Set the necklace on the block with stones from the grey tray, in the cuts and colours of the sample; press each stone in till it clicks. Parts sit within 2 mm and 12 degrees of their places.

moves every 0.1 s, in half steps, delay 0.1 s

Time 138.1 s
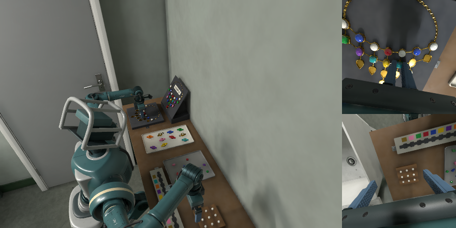C539 R511723380500600500468500595110e463675324 L433774589500600500532500405013e364714560

hold
L500510500500500500500
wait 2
L500506500
L500500500
hold
L500498500
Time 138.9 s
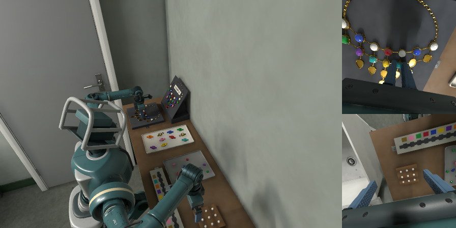C539 R511724380500600500468500595110e463675324 L433774589500600500532500405013e364714560

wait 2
L500502500
L500504500500500500514
L500504500500500500506
hold
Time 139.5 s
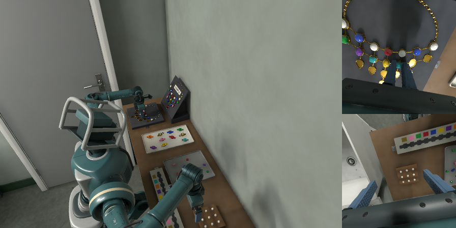C539 R511723380500600500468500595110e463675324 L433774589500600500532500405018e364714560

hold
L500498500
L500484500
L501470499500502500500
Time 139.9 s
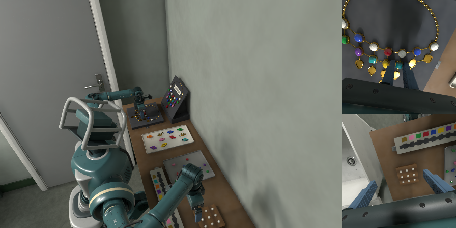C539 R511723380500600500468501595110e463675324 L433775589500600500532500405019e364714560

L509470489500510500500
L523478475500522500503
L544486453500540500500
L562492434500558500500
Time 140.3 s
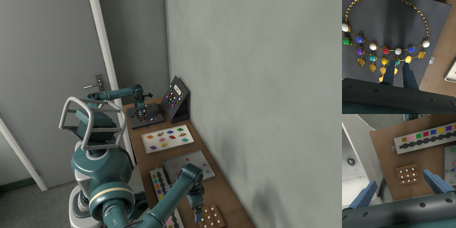C539 R511723380500600500468501595110e463675324 L436769585500600500521500402022e366715561

L573496420501570501500
L579496415500576500500
L579498415500576500500
L581500414500576500500
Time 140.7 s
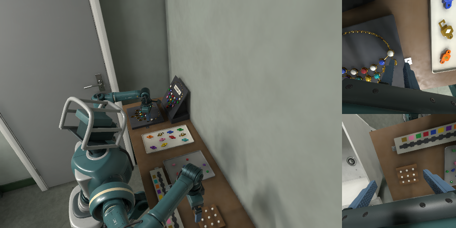C539 R511723380500600500468501595110e463675324 L450768571500600500478500402022e375717564

L579500415500576500500
L581500414500578500500e593514509
L579500415499576499500e595512502
L578500416500574500500
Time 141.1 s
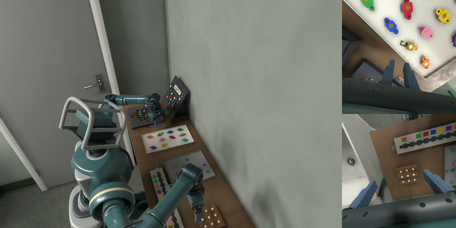C539 R511723380500600500468501595110e463675324 L466768553500600500429500429022e393721566

L579500415500574500500
L581500414499576499500
L581500414499578499500
L578500416501576499500
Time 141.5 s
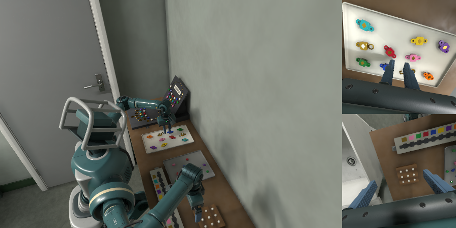C539 R511723380500600500468501595110e463675324 L483768535500600500403500477022e414724564

L581500414501576499500
L579500415500576500500
L579500415500576500500
L578500413499576499500
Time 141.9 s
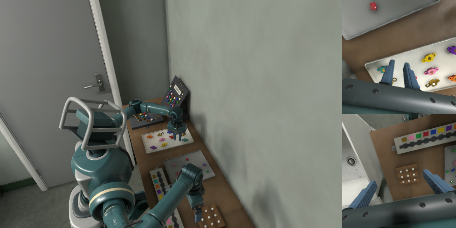C539 R511723380500600500468501595110e463675324 L500768517500600500405500532022e436726555

L578500413499576499500
L578498416500576497500
L581502416501576499500
L581506416501576499500
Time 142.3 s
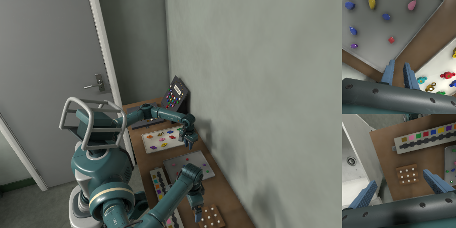C539 R511723380500600499468501595110e463675324 L518768497500600500441500581022e458724535

L576510418499572499500
L569514424499568499500
L553512445500552497500
L534510466500532497500
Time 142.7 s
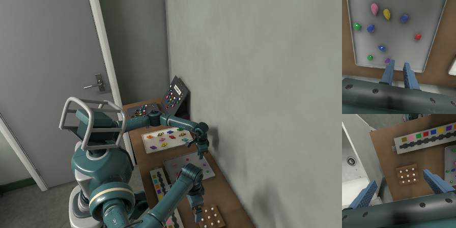C539 R511723380500600499468501595110e463675324 L532770482499600500483500599022e467722519

L517508486500514497500
L507504496
L500500500500500500500
L500500500
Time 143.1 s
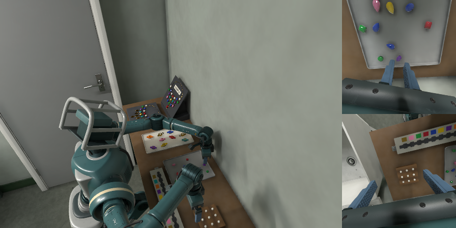C539 R511723380500600500468501595110e463675324 L536771478500600500498500600022e470722512

hold
hold
L500514500500496500500
L499528501500494500500
L499536501500494500500
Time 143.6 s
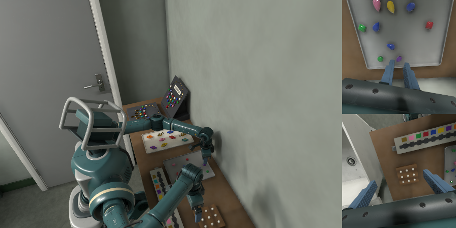C539 R511723380500600500468500595110e463675324 L536773478500600500496500600022e470722512

L500532500
L500524500
L500514500
L500506500
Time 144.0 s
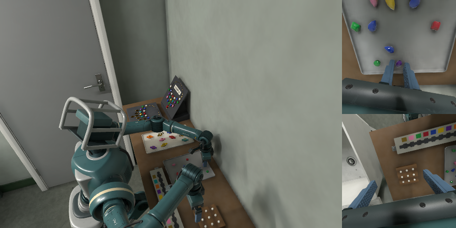C539 R511723380500600500468500595110e463675324 L536779478500600500494500600022e469725512

hold
hold
L500500500500500500478
hold
hold
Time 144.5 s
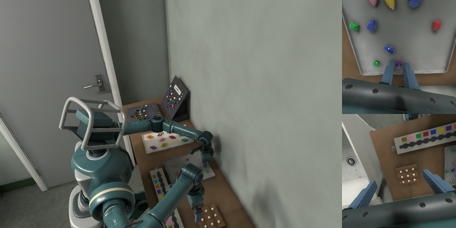C539 R511723380500600500468500595110e463675324 L536779478500600500494500600018e469726512

hold
L500498500
L500486500
L499470501
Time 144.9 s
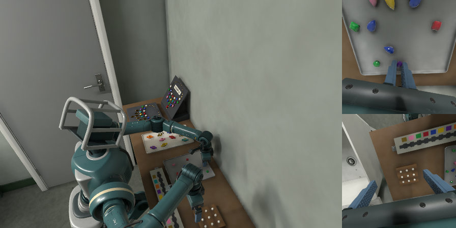C539 R511723380500600500468500595110e463675324 L536778478500600500494500600012e469725513

L490458510
L478456523500496500500
L459464544500492500500
L443474562499490501500
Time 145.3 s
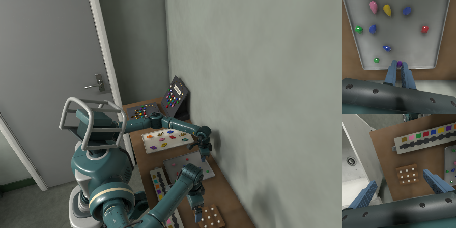C539 R511723380500600500468500595110e463675324 L533771481501600500493500600012e468723517

L431484576499488501500
L425492578500486503500
L424498580501486501500
L424500582500486500500
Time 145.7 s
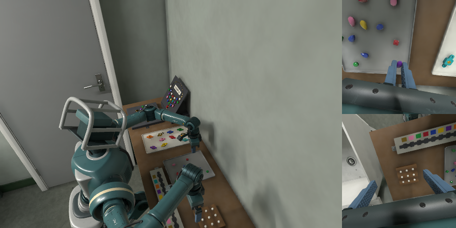C539 R511723380500600500468500595110e463675324 L519768496500600500484500599012e458723535

L424502582499486501500
L422502581500486503500
L424502580500486503500
L424500582500486500500
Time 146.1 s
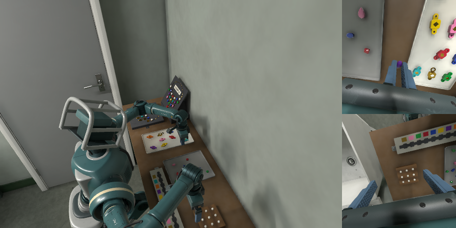C539 R511724380500600500468500595110e463675324 L501768515501600500473500596012e437724554

L424500582500486500500
L424502582500486503500
L427502580500486503500
L425500581500486500500
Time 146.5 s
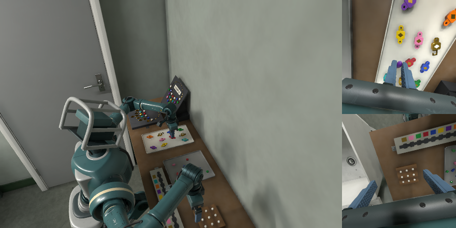C539 R511724380500600500468500595110e463675324 L485768532500600500463500593012e417723563

L422500581500484500500
L424500580500486500500
L425500581501486501500
L425500581501486501500
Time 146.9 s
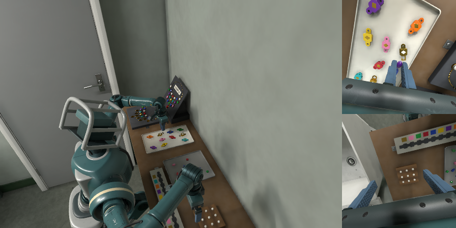C539 R511723380500600500468500595110e463675324 L469768549501600500453500588012e396721566

L425500581499486501500
L427500580500486500500
L425500581500486500500
L425500581501486501500
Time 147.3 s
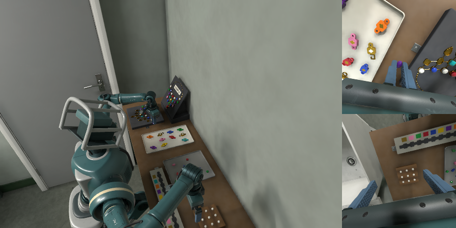C539 R511723380500600500468500595110e463675324 L454768566500600500445501583012e378718564

L427502577501486501500
L434502570500488500500
L450502552500490500500
L469502534
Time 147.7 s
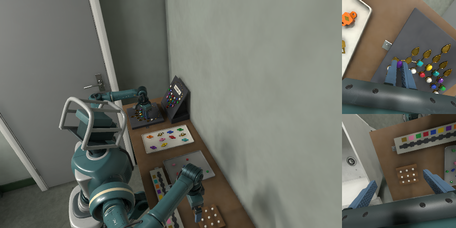C539 R511723380500600500468500595110e463675324 L440768581500600499437501578012e367715561

L487500515
hold
L499500501
hold
L500502500
L500512500
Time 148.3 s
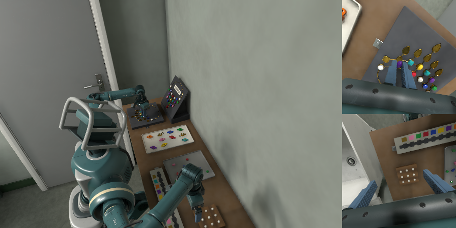C539 R511723380500600500468500595110e463675324 L438768583500600500437500578012e366715561

L499522501
L499526501
L500522500
L500516500
